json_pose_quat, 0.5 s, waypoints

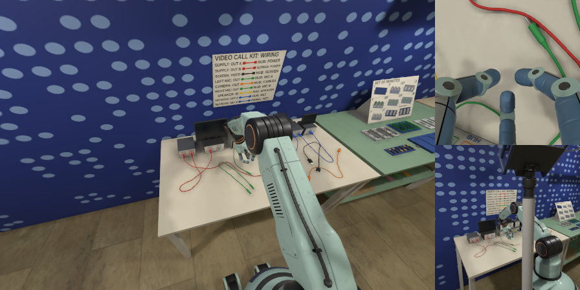R 557 -132 65, -22 -40 -89, 47 75 -46, 20, tips 0 -18 147, 16 9 147, -16 9 147. Base. Head -14 44. Camera 52 190 731, 70 -17 -69, -24 -97 0
{"arm": {"position": [0.557, -0.132, 0.065], "rotation": [0.054, -0.265, -0.935, 0.231], "gripper": 0.020, "thumb": [0.000, -0.018, 0.147], "index": [0.016, 0.009, 0.147], "middle": [-0.016, 0.009, 0.147]}, "base": [0.000, 0.000, 0.000], "head": [-0.244, 0.767]}

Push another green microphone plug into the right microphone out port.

{"arm": {"position": [0.534, -0.099, 0.064], "rotation": [0.143, -0.406, -0.851, 0.302], "index": [0.015, 0.009, 0.147]}}
